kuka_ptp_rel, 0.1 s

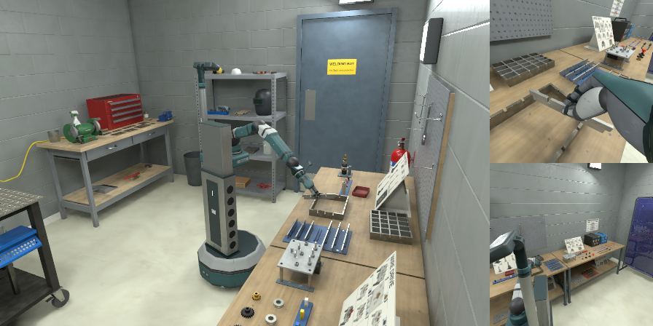R joints 96 60 65 5 51, 10 -797 109, 43 -41 -80, -70 -71 0, 0, tips 16 39 124, 21 55 126, 4 54 125. Torso joints 639. Base. Camera -1471 -1791 900, 64 70 -32, 73 -68 -3

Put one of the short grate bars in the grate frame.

GRIP(0.0)
SET_base({forward 31.6, left -0.4, turn_left -1.67})
